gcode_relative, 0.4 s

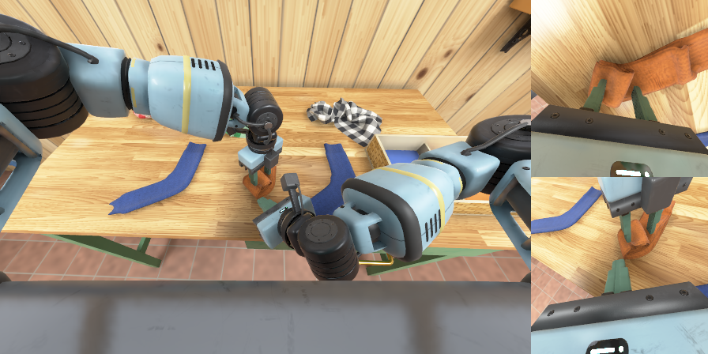R 398 6 859, 65 45 -62, 57 -82 1, 0. L 501 14 829, -3 3 -100, 72 -69 -4, 46. Base. Head 0 55. Camera 203 0 1249, 57 0 -82, 0 -100 0

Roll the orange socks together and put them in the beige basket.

T2 G91 G1 X0.5 Y-1.8 Z-1.2 A-0.1 B-0.2 C-0.1 S33.0
